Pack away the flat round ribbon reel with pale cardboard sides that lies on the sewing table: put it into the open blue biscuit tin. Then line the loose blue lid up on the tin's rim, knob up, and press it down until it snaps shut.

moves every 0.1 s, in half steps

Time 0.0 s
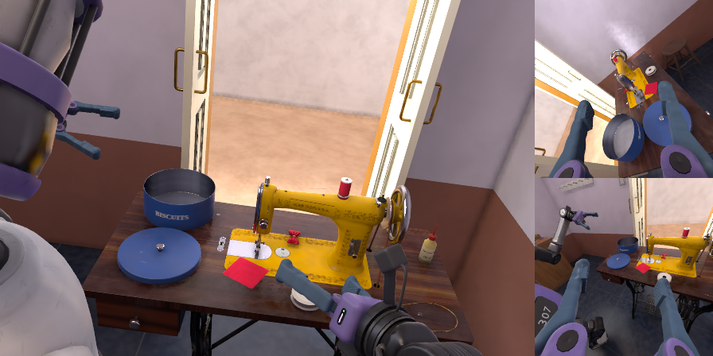C529 R529602367458525587587540530100e541657279 L431607470597524499489542410100e356647414

L500500500500500500494
L512506497498500501500
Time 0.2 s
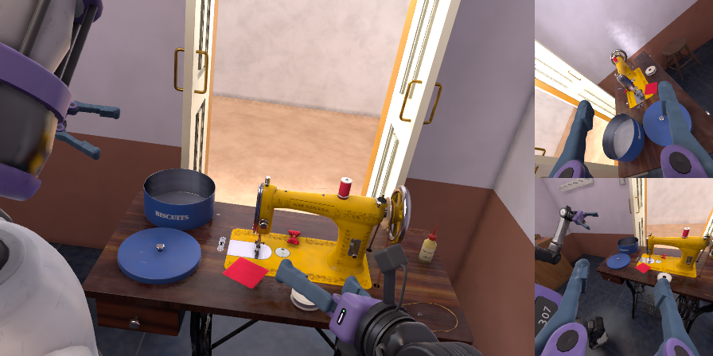C529 R529602367458525587587540530100e541657279 L431607470597524499489542410099e356647414

L531514490497498503500
L552526483496498506500
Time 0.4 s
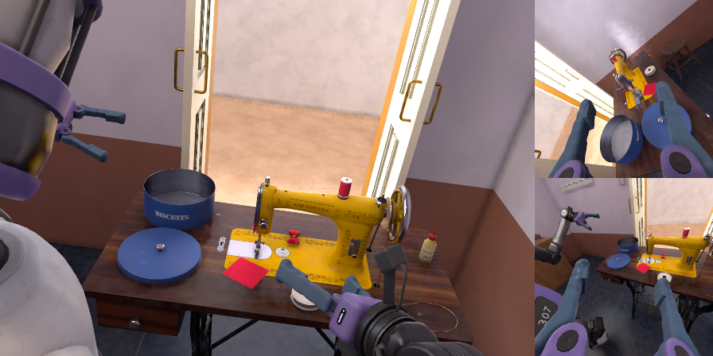C529 R529602367458525587587540530100e541657279 L436609469597526500489540409094e356647414

L572536476493498510500
L586542472492496510500
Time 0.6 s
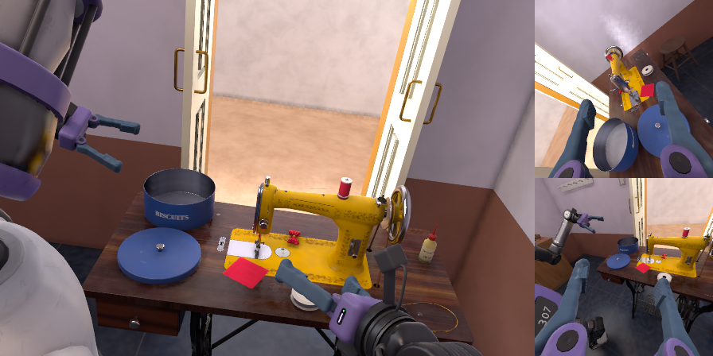C529 R529602367458525587587540530100e541657279 L442613467596529500488538408094e356647414

L590544470492496510500
L592544469492496510500
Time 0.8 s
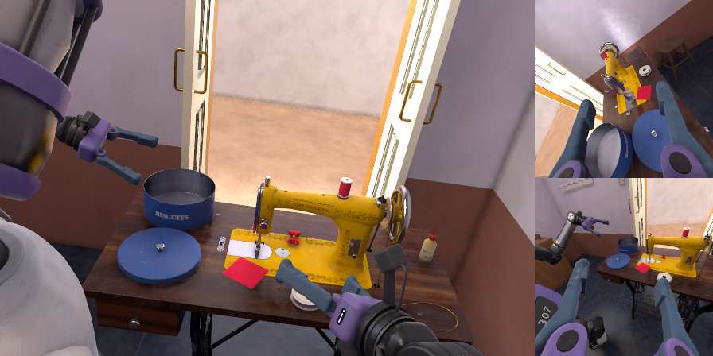C529 R529602367458525587587540530100e541657279 L452618464595533500488534407094e356646415

L592544471492496510500
L592546471492496512500
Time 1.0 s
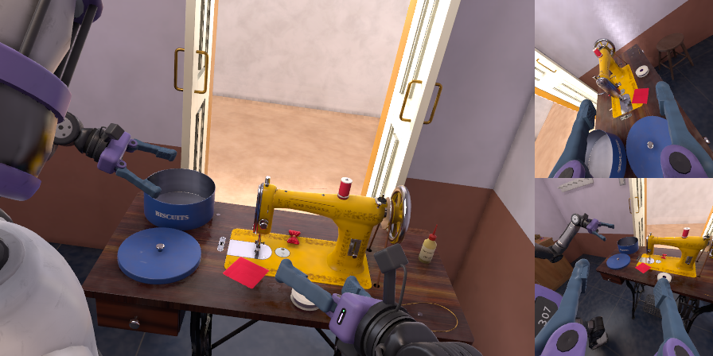C529 R529602367459525587587540530100e541657279 L465624460593538500488530405094e358645419

L592546471492496512500
L592544471492494510500
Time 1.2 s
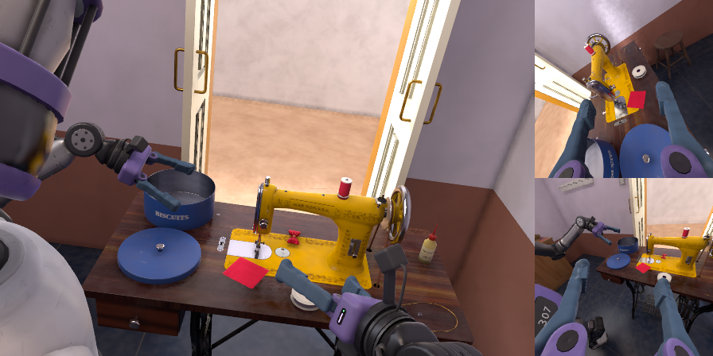C529 R529602367459525587587540529100e541657279 L476629456591542500488526404094e360642424

L592544471492494510500e559504539
L593544473492496510500e577518533
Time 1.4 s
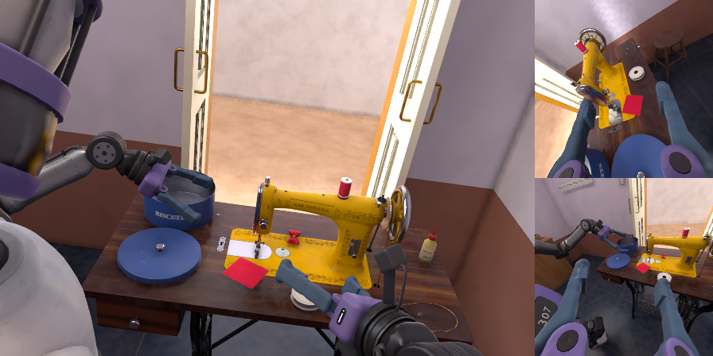C529 R529602367459525587587540529100e541657279 L486634453589546500489522403094e366643428

L594544475492496510500e588526524
L595546477492496512500
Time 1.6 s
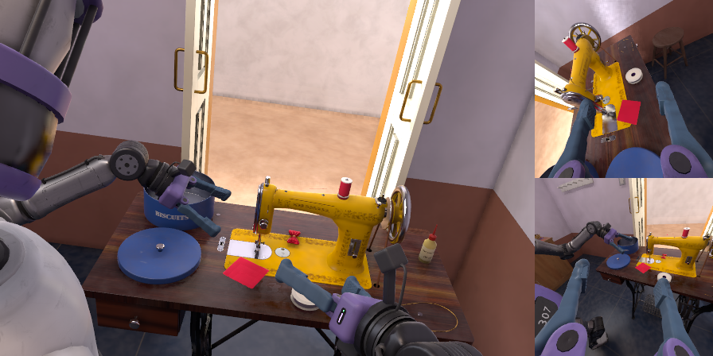C529 R529602367459525587587540529100e541657279 L497639451587549500489519402094e376645431

L596546478492496512500
L595544481492496510500
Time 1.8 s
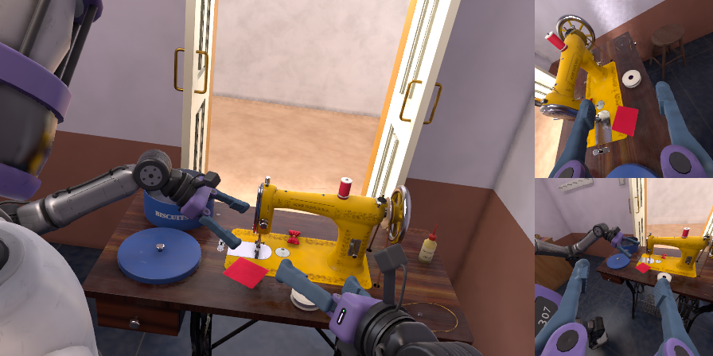C529 R529602367459525587587540529100e541657279 L507644448585553499490515402094e387649432

L596544485492496510500
L597546491492496512500
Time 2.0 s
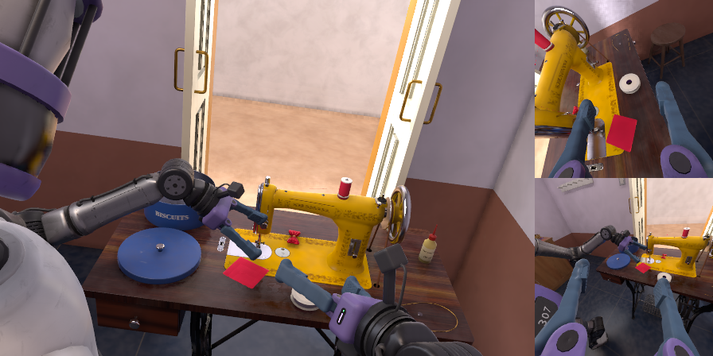C529 R529602367459525587587540529100e541657279 L518649447582557499490512401094e399651432

L596550498492496512500
L589558501492494510500
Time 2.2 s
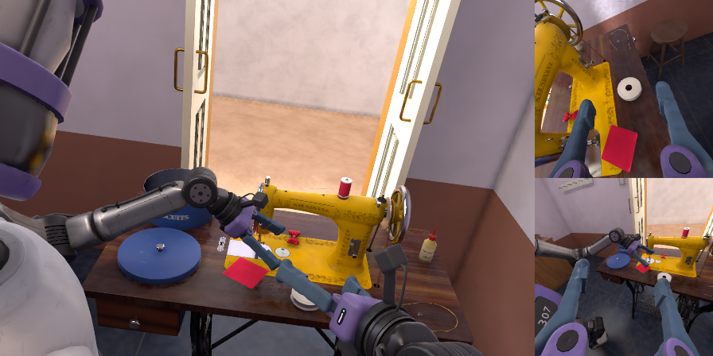C529 R529602367459525587587540529100e541657279 L529655447580560498491508401094e410652431

L582568502492494510500
L571574501492496510500
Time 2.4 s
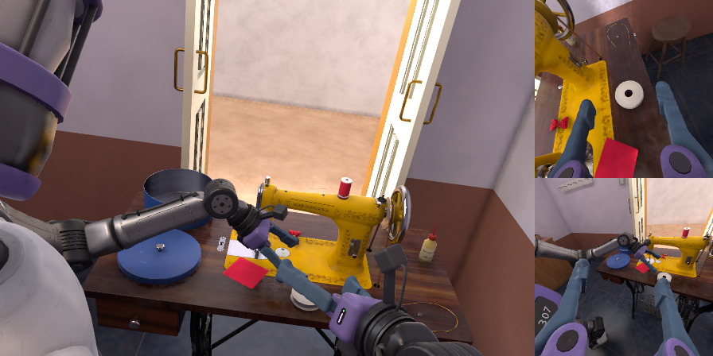C529 R529602367459525587587540529100e541657279 L535661447578562498493505400094e419652429

L559574499493496510500
L544562500495496509500
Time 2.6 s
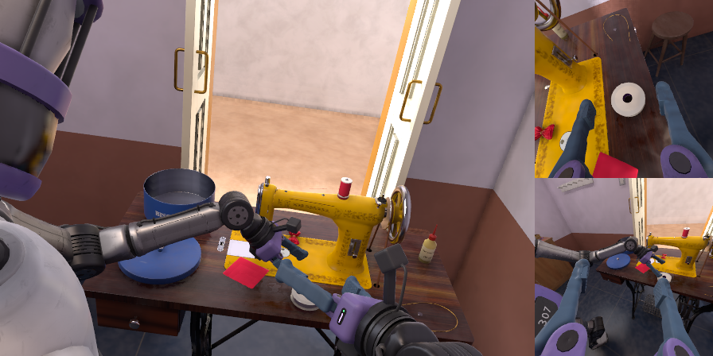C529 R529602367459525587587540529100e541657279 L542669447576565496494502400094e426652426

L529544500496498506500e530494493
L515526500
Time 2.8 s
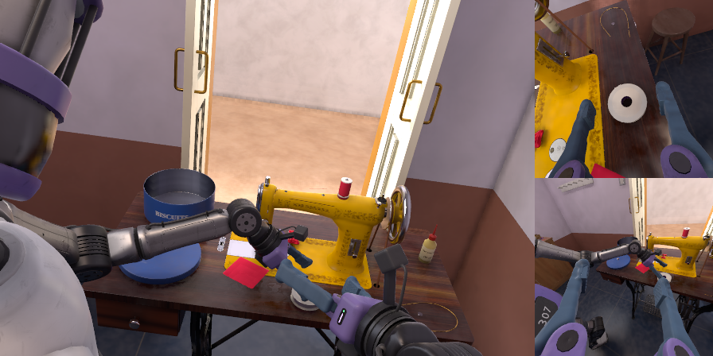C529 R529602367458525587587540530100e541657279 L546675447574567496494500400094e429651425

hold
hold
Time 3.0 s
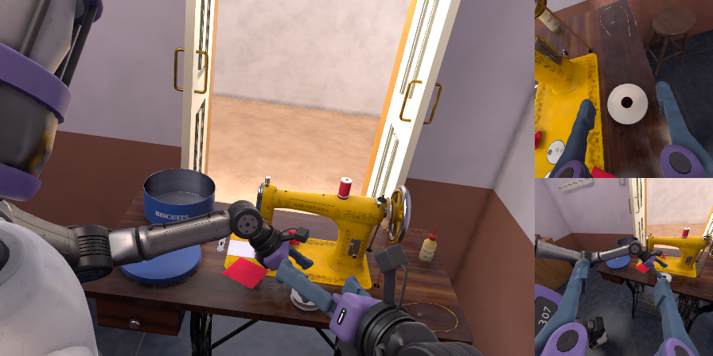C529 R529602367458525587587540530100e541657279 L546676447574567496494500400094e430651425

L500502500
L506516499
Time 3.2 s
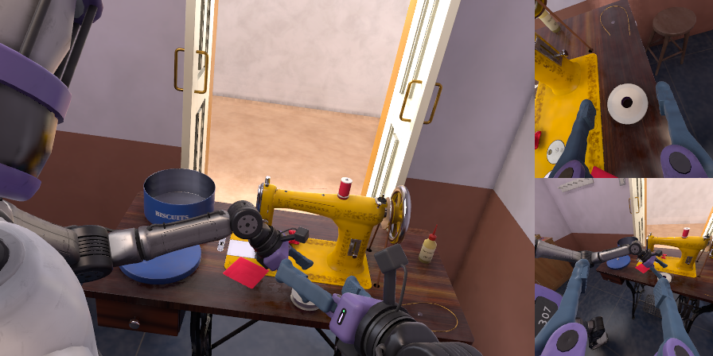C529 R529602367458525587587540530100e541657279 L546676447574567496495500400094e430651425

L513528499
L515532500
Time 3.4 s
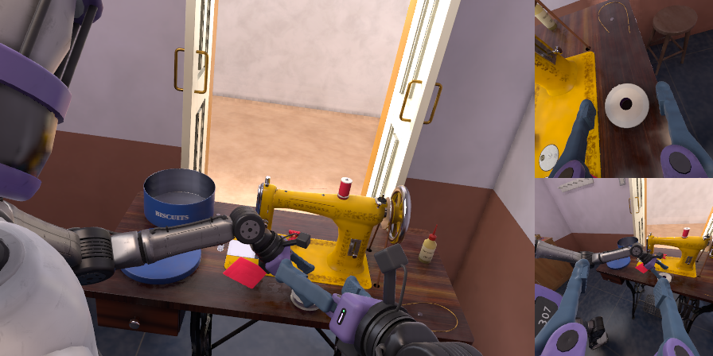C529 R529602367458525587587540530100e541657279 L548680447574567496494500400094e431652424

L513530500500498500500
L508526499
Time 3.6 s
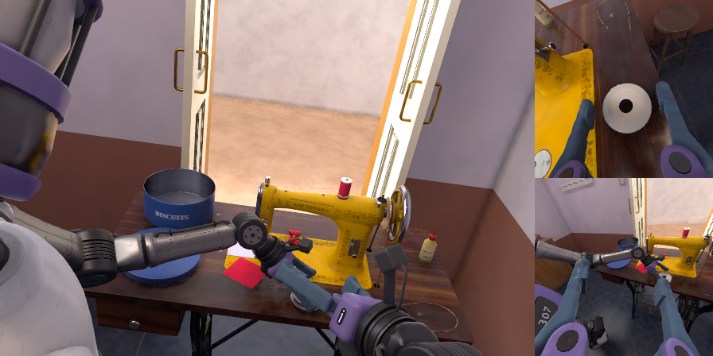C529 R529602367458525587587540530100e541657279 L549683447574567496495500400094e433652423

L504520498
L501512502
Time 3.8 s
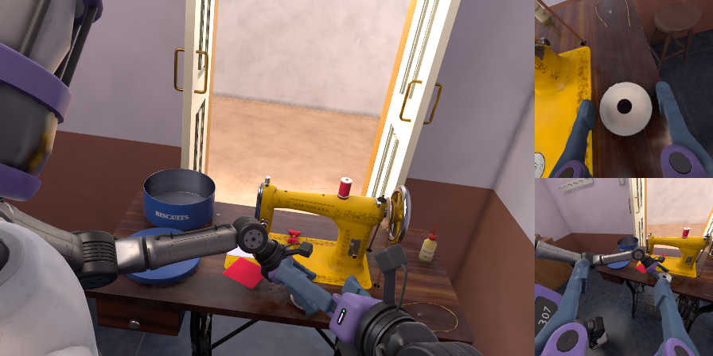C529 R529602367458525587587540530100e541657279 L550685447574567496495500400094e433652422

hold
L500498500
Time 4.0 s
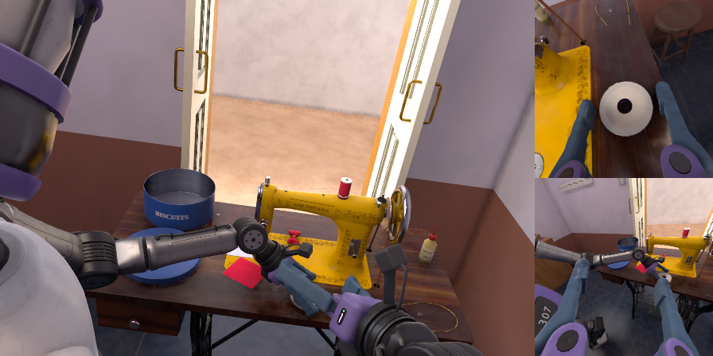C529 R529602367458525587587540530100e541657279 L550685447574567496495500400094e434652422

L500498500500500500460
L500500500500500500460
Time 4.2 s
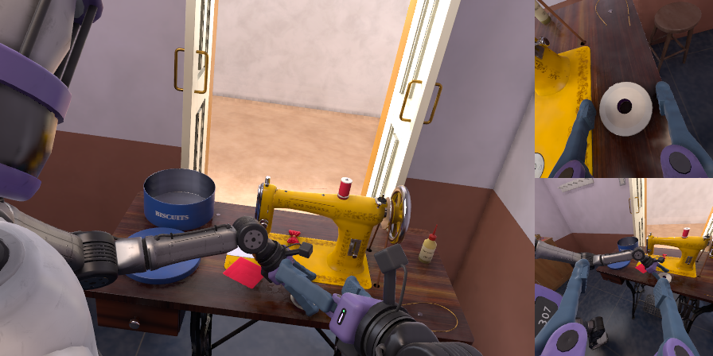C529 R529602367458525587587540530100e541657279 L550685447574567496495500400093e434652422

L500500500500500500460
L500500500500500500460
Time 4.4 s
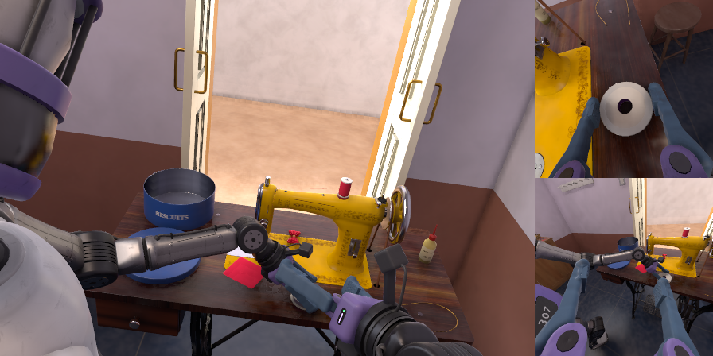C529 R529602367458525587587540530100e541657279 L550685447574567496495500400074e434652422

L500500500500500500490
L500500500500500500490
L500498500500500500490
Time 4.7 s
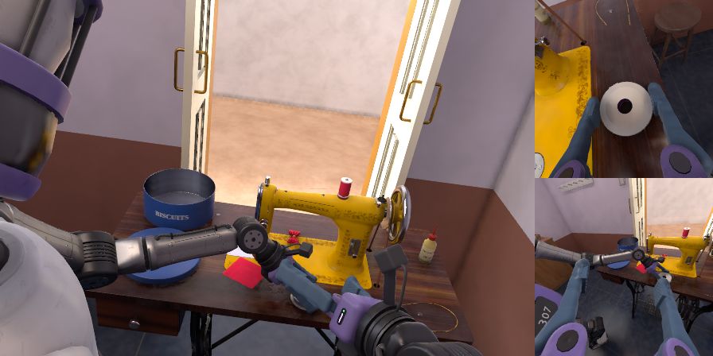C529 R529602367458525587587540530100e541657279 L550685447574567496495500400073e434652422

L497484499
L494468501
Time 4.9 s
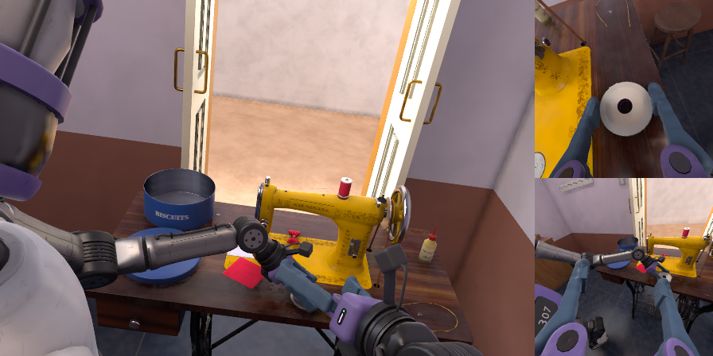C529 R529602367458525587587540530100e541657279 L549684447574567496495500400073e433652422

L492456501
L491450500
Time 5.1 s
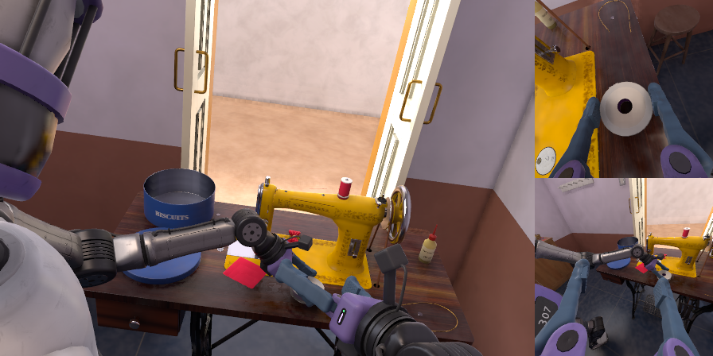C529 R529602367458525587587540530100e541657279 L548679447574567497495500400073e432652423

L491458500
L494472501e495490513
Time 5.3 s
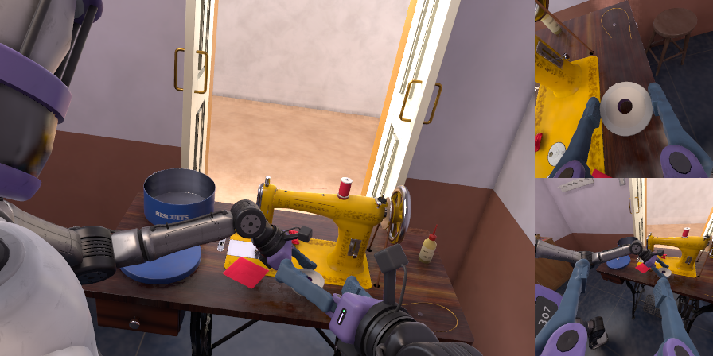C529 R529602367458525587587540530100e541657279 L547674447574567497495500400073e432651424

L498486501
L500496500
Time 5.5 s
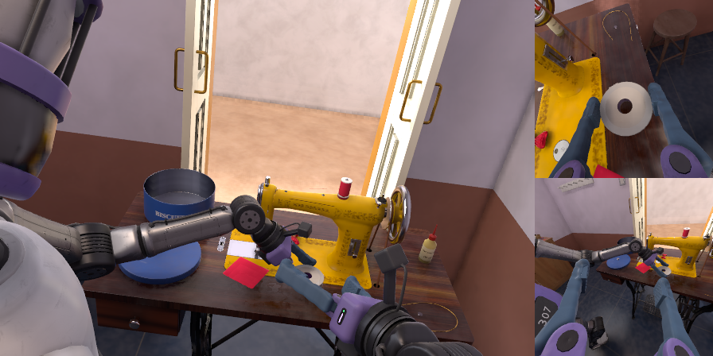C529 R529602367458525587587540530100e541657279 L547672447574567497495500400073e431650426

hold
hold
L480494496500498500500
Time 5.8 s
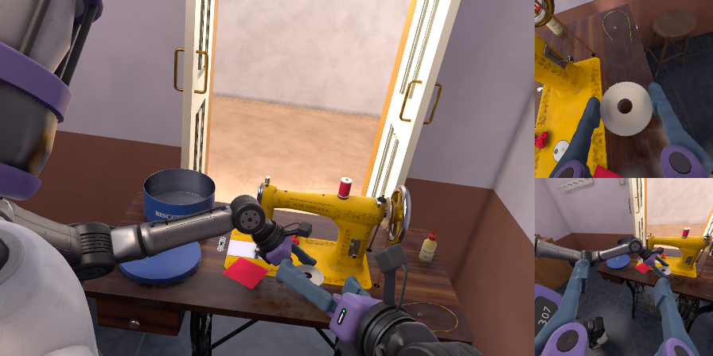C529 R529602367458525587587540530100e541657279 L547672447574567496495500400073e431650426

L458486490501494502500e467524491
L436480490501490502500e458542471
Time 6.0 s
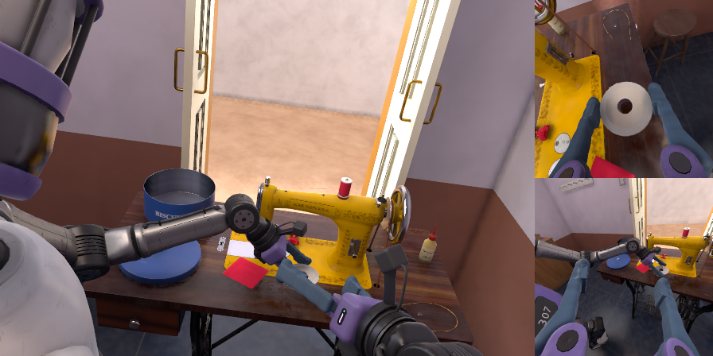C529 R529602367458525587587540530100e541657279 L544671446574567498497500400073e427653425

L421476490499486503500e456552452
L408474496499484503500e457554440
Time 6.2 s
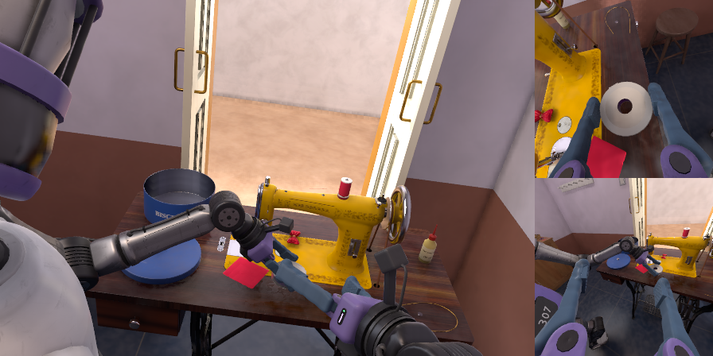C529 R529602367458525587587540530100e541657279 L534668445573568502503500400073e422658420

L402474503499484503500e461550434
L400476512499484503500e472542434
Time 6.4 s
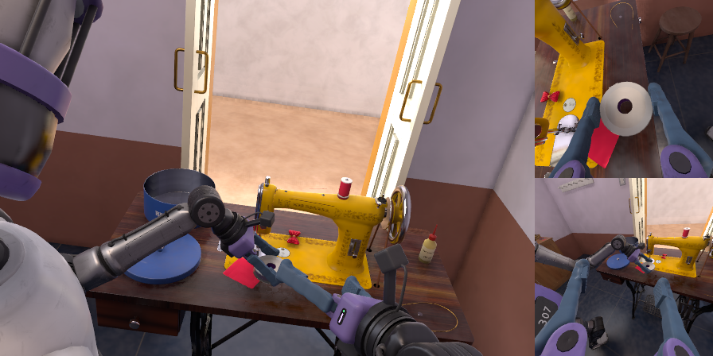C529 R529602367458525587587540530100e541657279 L526665445573568505507500400073e418664413

L401478523499482503500e484534437
L405480537500482504500e498524442
